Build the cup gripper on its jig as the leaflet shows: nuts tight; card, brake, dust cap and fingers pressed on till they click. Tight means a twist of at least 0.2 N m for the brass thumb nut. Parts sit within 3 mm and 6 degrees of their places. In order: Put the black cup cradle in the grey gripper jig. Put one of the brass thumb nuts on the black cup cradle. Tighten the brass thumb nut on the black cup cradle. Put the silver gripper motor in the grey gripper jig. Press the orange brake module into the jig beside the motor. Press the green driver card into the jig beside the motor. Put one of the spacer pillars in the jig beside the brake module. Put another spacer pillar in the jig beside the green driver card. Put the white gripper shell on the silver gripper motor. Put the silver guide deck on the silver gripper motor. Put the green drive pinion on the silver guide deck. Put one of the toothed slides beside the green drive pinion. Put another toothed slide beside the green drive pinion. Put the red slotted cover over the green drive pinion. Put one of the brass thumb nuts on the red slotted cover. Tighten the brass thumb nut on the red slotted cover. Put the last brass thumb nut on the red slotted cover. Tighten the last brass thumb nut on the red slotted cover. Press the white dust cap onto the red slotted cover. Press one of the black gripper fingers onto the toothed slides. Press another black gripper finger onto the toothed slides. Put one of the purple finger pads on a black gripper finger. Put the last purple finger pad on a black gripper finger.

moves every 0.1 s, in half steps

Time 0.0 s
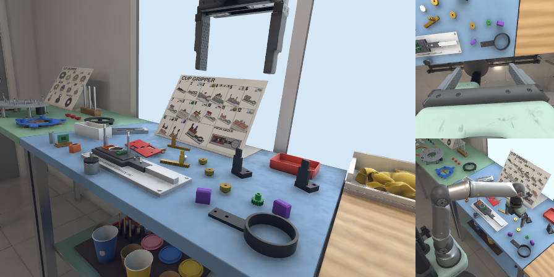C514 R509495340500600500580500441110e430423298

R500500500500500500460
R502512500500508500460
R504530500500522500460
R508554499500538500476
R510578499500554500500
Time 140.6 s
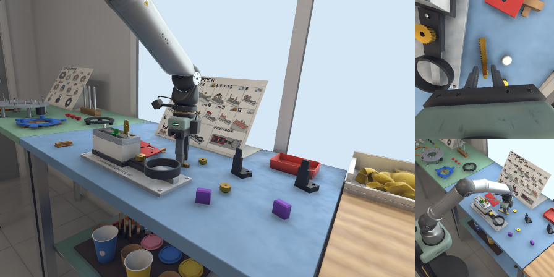C514 R486556404500600500527500596028e438450344

hold
hold
hold
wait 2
R496480500500510500500
R490462501500522500500
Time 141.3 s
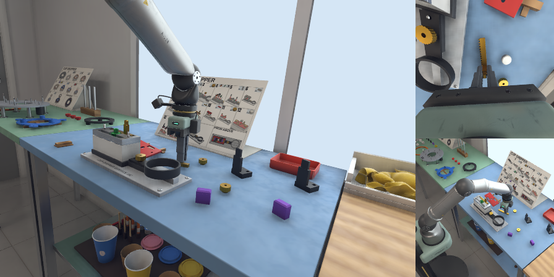C514 R485555404500600500530500595009e437449344

R476456500500540500500
R466458499500560502500
R462458501500568500500
R462462501498570500500
R462464501500570502500
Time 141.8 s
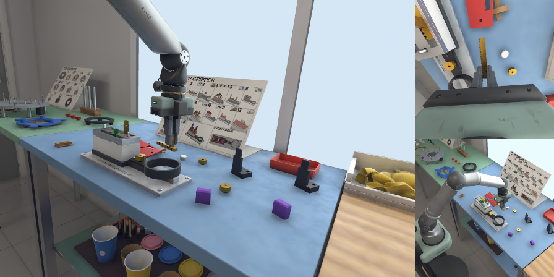C514 R477543404500600500575500566009e425440344

R462464501500570502500
R462464499500568500500
R462464501498570500500
R462462501500570502500
R462464501500568500500
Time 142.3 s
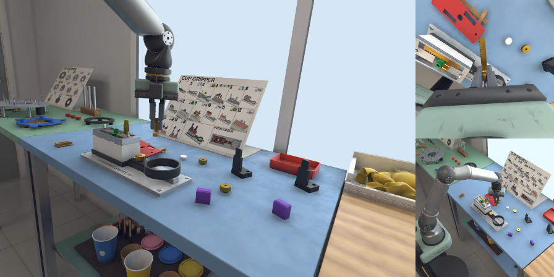C514 R466533404500600500600500504009e412433344

R462464499500570500500
R462464501500570500500
R462468501500570502500
R462472501500570502500
R464478499498570500500
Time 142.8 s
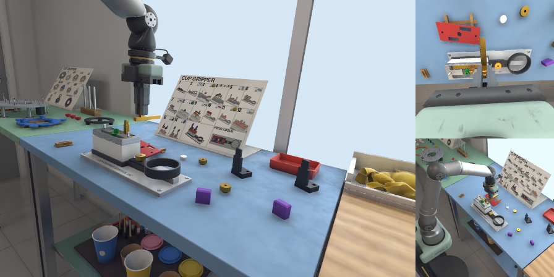C514 R455524404500600500580500440009e400428342

R462482501498568500500
R462486501500570500500
R462490501500570500500
R462494501500570500500
R462496501500570500500
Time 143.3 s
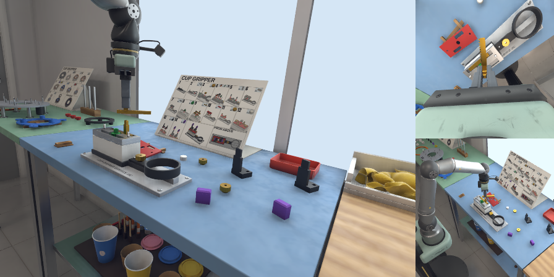C514 R444521404500600500524500403009e392425340

R462500499500570500500
R462504501500568500500
R462512501500568500500
R464518499500568500500
R472532500500554500500
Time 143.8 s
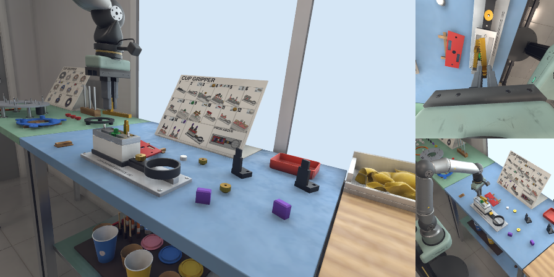C514 R434523404500600500459500409009e387424338

R480544500500538500500
R488544501500522500500
R494536501502508500500
R500524500
R500510498
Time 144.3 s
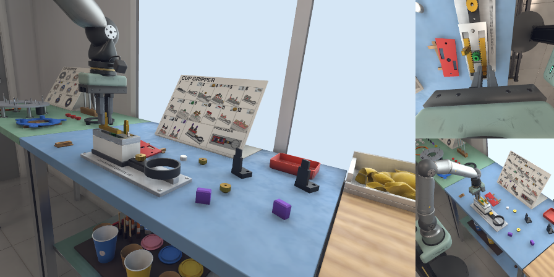C514 R431533404500600500442500418009e389425341

R500502500
R500500500
R500500500498502500500
hold
hold
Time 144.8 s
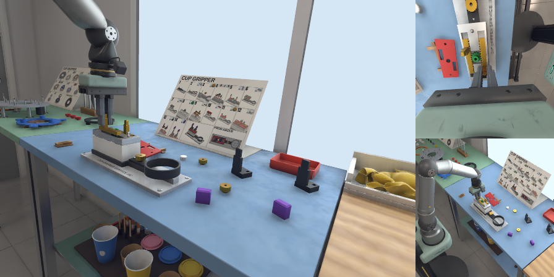C514 R431534404500600500442500419009e389425342

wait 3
R502500498
R502504498
R500508500
R500510500
R500510500
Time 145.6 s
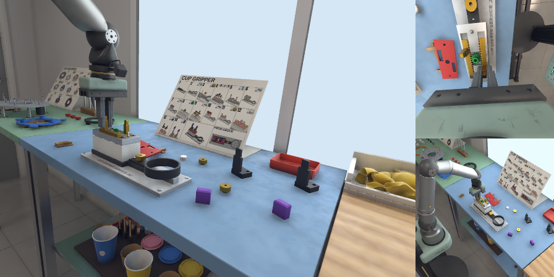C514 R431536404500600500442499419009e390425343

R500510500
R500508500
R500506500
hold
hold
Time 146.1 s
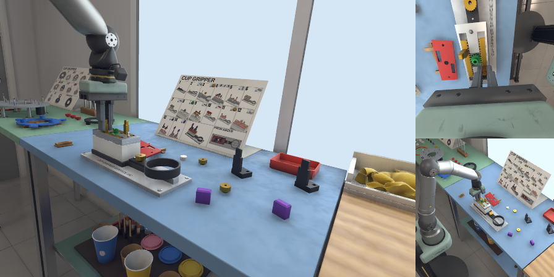C514 R431538404500600500442500419009e391426344

hold
R500500500500498500510
R500500500500498500509
hold
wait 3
R500478500
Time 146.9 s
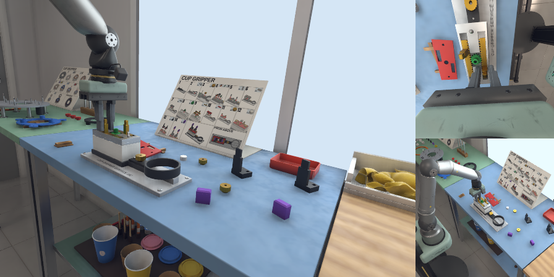C514 R431538404500600500442500418018e391426344

R502456504502502500540
R516448523504504496540
R534452549504508494540
R548478570507510493540e531514533
R557508583509512493540
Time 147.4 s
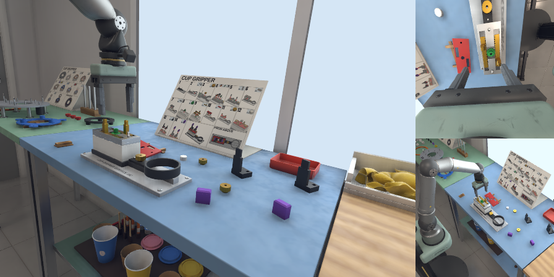C514 R438527414504600504438505422090e392426345

R555538581506512497500
R548562570502510498500
R540574555502508498500
R530578545502506498500
R519566532502504500500
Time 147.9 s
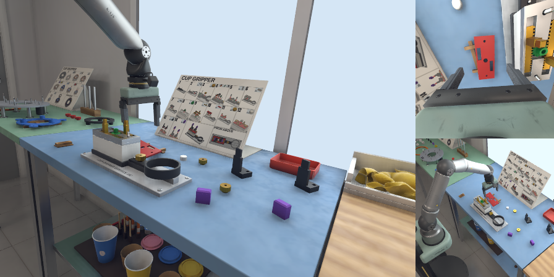C514 R450543432506600506431508428100e405438363

R512548521
R507526511502502498500
R503512506
R500504502500500500500
hold
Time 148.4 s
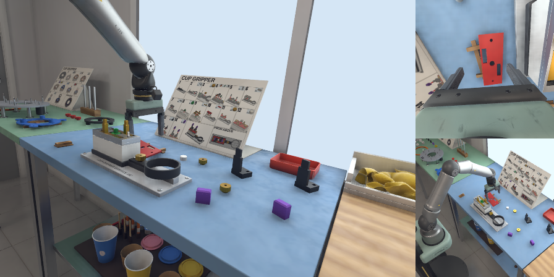C514 R452550435506600506430509429100e408442368

hold
hold
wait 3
R502516500
R502532500
R500538500
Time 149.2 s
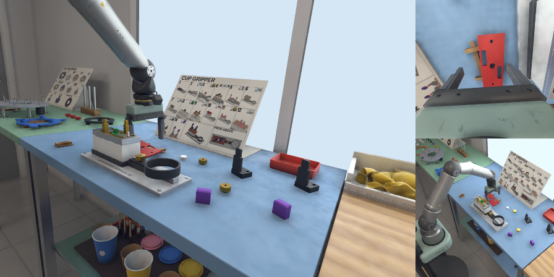C514 R452555435506600506430509429100e409443369

R500534500
R500522500
R500510500500500500493
R502502502
R504502504500500500493
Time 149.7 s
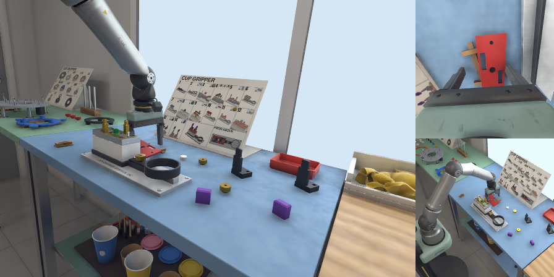C514 R453559435506600506430509429093e410445371

R504502504
R504500504500500500493
R504500504
R504500504500500500493
R506500504
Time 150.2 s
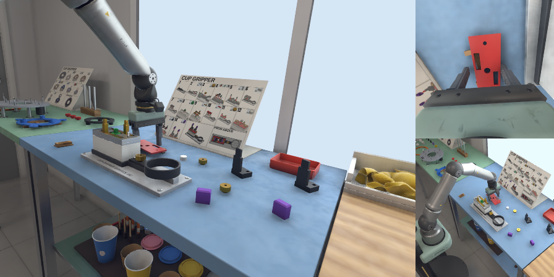C514 R454559437506600506430509429072e411446372

hold
hold
R500500500
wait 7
R496496496494500505500
R493492493489498511500
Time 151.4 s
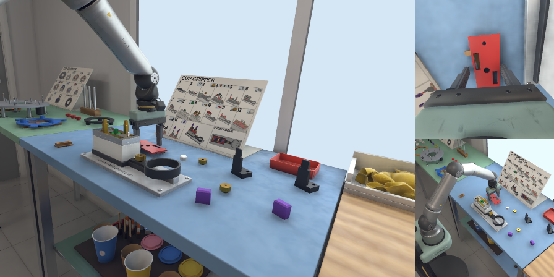C514 R453558436503600503430504428072e412447373

R494494496491498509500
R498496496
hold
hold
R500500500500500500460
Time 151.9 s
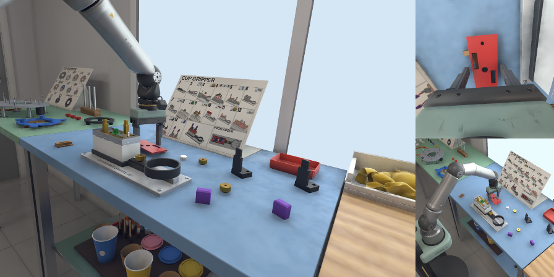C514 R453558436500600500431500428072e413447373

R500500500500500500460
R500500500500500500460
R500500500500500500490
R500500500500500500490
R500500500500500500490
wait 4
R498480498
R497458492
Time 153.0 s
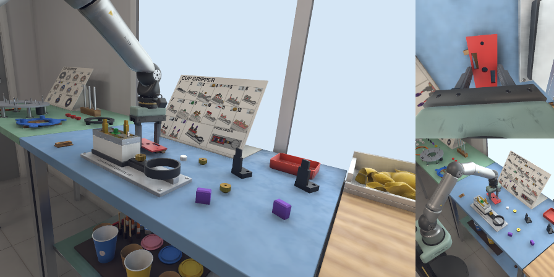C514 R453556435500600500431500428058e412447372

R490436477500496500500
R483424462500494500500
R476416452500494500500
R474416448498494502500
R471420441498492502500
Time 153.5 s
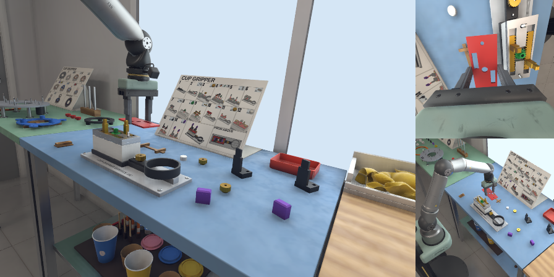C514 R447533423500600500435500424058e403434358

R467428435500490500500
R464456429500490500500
R466486429498490502500
R474510446498492502500
R483520464
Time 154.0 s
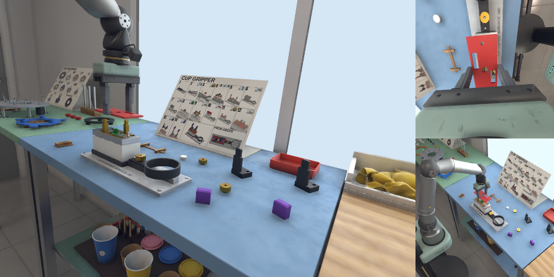C514 R439527406500600500442500419058e392426342

R493516485
R498508496
R500504500
hold
hold
R500500500
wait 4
R498502500
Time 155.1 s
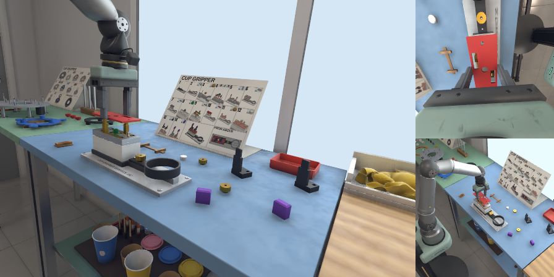C514 R438528405500600500442500419058e391425342

R498506498
R500508498
R500510500
R500510500
R500510500
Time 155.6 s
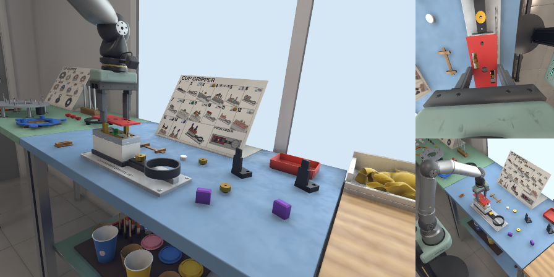C514 R438531405500600500442500419058e392426342

R500510500
R500510500
R500510500
R500510500
R500510500
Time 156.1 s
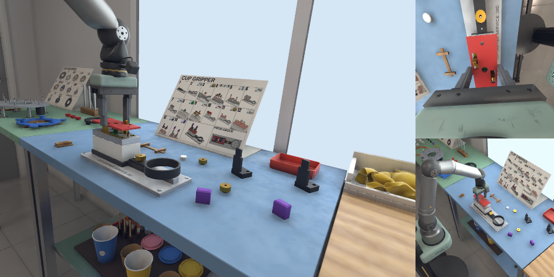C514 R438533405500600500442500419058e393426344

R500510500
R500510500
R500510500
R500510500
R500510500
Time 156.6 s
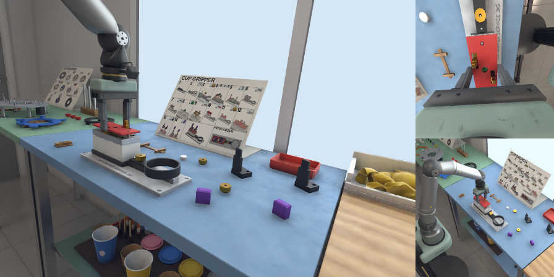C514 R438537405500600500442500419058e394427345

R500510500
R500510500
R500510500
R500506500
R500502500
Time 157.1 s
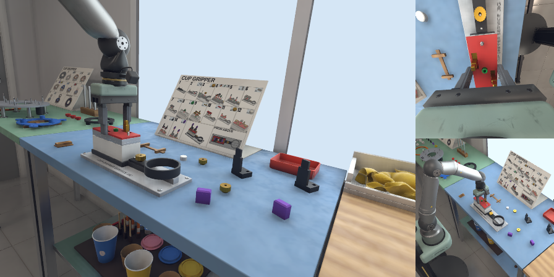C514 R438539405500600500441500419058e395427346

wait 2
R500502500500498500510
R500502500500498500508
R500500500500500500500
hold
R500500500
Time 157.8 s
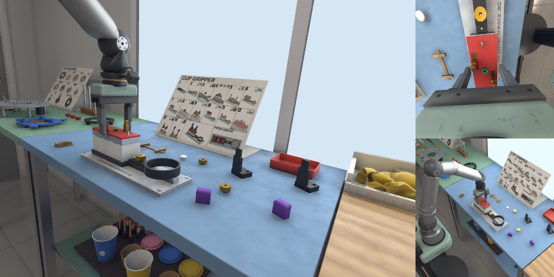C514 R438539405500600500442500419066e395427346

hold
hold
R500480500
R500458502
R501438508500494500500
R502432520500484500500
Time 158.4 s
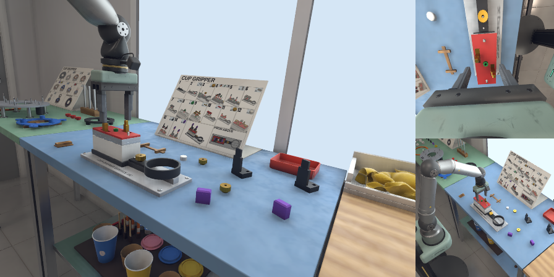C514 R438531406500600500443500418066e392426343

R506454549500464500500
R510484575500444500500e535518537
R513514587500436500500
R511526583500436500500
R508530573500444500500
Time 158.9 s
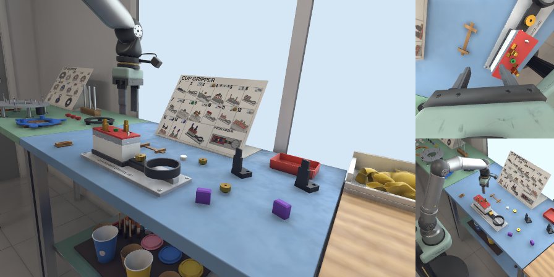C514 R441528427500600499496499400066e400431353

R507526559500456500500
R505516541502470500500
R502510524502482500500
R501504510
R502502502500498498500
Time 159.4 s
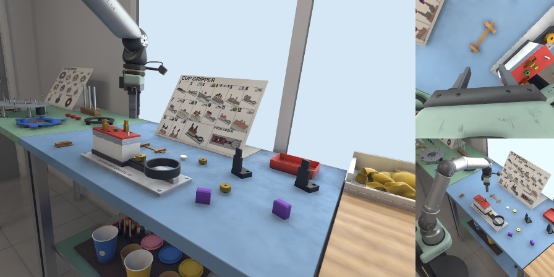C514 R442532435500600500516500401066e406436360

hold
hold
R500500500 B500499500
B500493500
B500483500
B501471500
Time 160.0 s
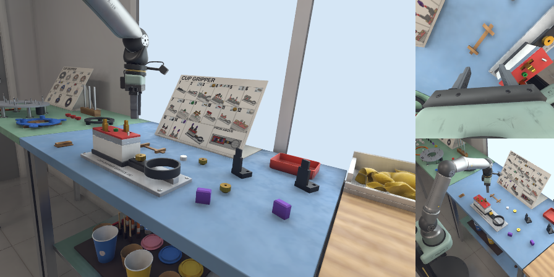C514 R444532433501600500516500401066e408436358

B501460500
B500451500
B500444500
B501440500
B501438500
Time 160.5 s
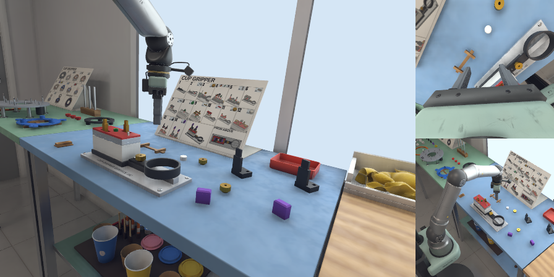C514 R464532418501600500516500401066e431436342

B500438500
B500440500
B501445500
B501453500
B500461500
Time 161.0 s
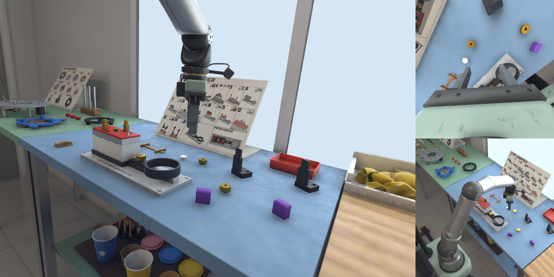C514 R491532399500600500516500401066e457436323

B500471500
B500483500
B500494500
hold
hold
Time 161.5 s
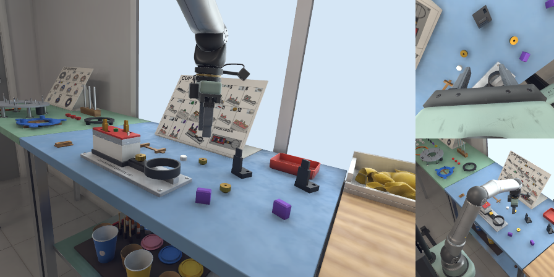C514 R500532393500600500516500401066e464436318

hold
hold
R501512510500486500478
R500524522500470500500
R501536532500454500500
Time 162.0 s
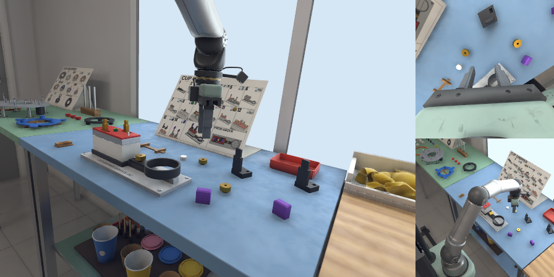C514 R500535395500600500527500404044e466438320

R501542538500444500500
R503546540500442500500
R503546540500442500500
R503544540500442500500
R501542538500444500500
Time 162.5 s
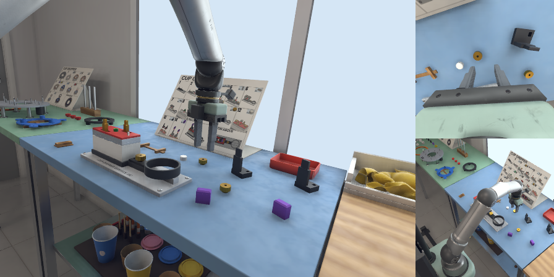C514 R501546405500600500570499429044e474448330

R502534530502456500500
R500524522502468500500
R501514512500482500500
R500506506500492500500
R500500502
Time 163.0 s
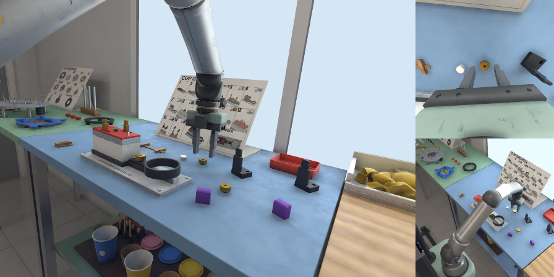C514 R501553411500600500589500455044e477454334

hold
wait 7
R498500502
hold
hold
hold
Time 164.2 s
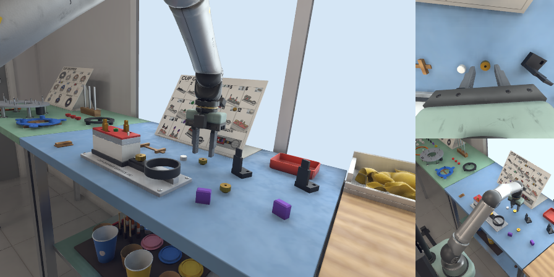C514 R501553412500600500590500455044e477454334

R500512500
R500524502
R500528502
R498524500
R498514500
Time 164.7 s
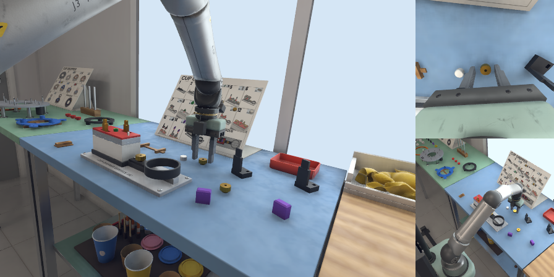C514 R501558412500600500589500455044e478456336

R500506500
hold
R500500500500500500460
R500500500500500500460
R500500500500500500474
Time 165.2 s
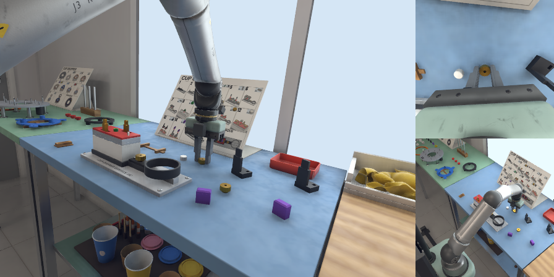C514 R501559412500600500589500455025e478456336

hold
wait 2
R494482500500494500500
R484464499500484500500
R466454499500464500500
R450456502500444500500
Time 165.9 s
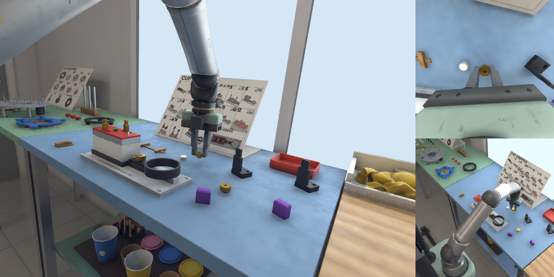C514 R497553412500600500595500469024e476453333

R440458503500434500500e494480481
R438460501498432502500
R440460501498434502500
R436460501500434500500
R438460501500432500500
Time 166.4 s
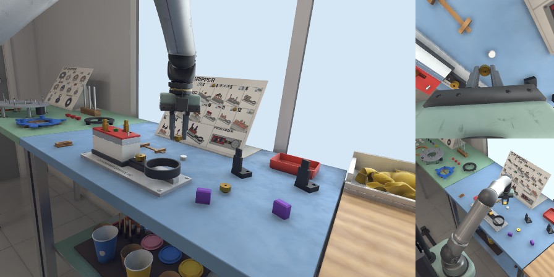C514 R479541412500600500594500533024e473447329

R438460503500432500500
R438460501500432502500
R438460501500432502500
R440462501500434500500
R438462503500434500500
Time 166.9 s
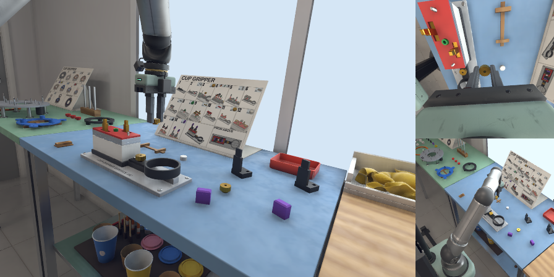C514 R462530412500600500554500584024e470444327

R438464501500432500500
R438470501500432500500e500502502
R436482501500434502500e501506508
R440492503500434502500e499508512
R438498503500432500500e499510516
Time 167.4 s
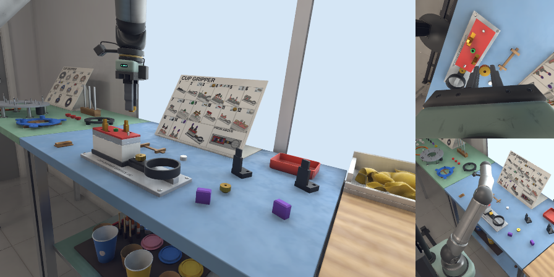C514 R444523413500600500491500600024e468444328

R438500501500432500500
R438502501500434500500
R440508501500436500500
R452520500500450502500
R470532500500468502500
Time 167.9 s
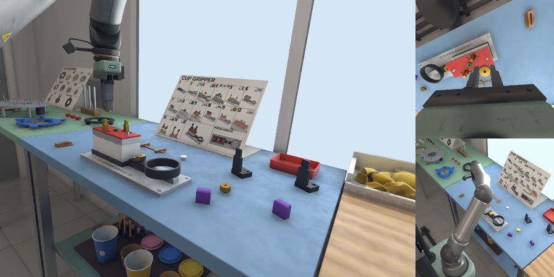C514 R429525413500600500439501579024e468448334

R486538501502482500500
R494536501
R500524500
R500510500
hold
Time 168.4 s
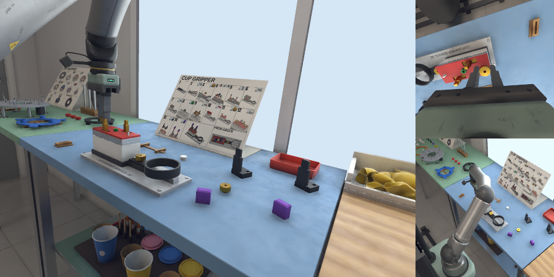C514 R426533413500600500430500571024e468450337

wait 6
R500502500
R500502498
R500504498
R500506500
R500508500
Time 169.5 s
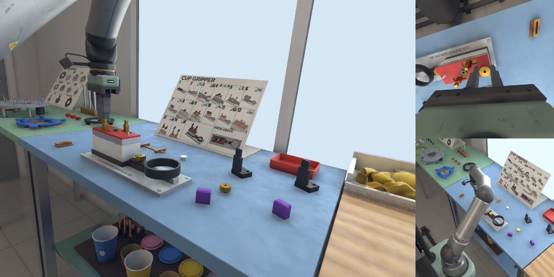C514 R426534413500600500430500572024e468451337

R498508500
R500508500
R500508500
hold
R500502500
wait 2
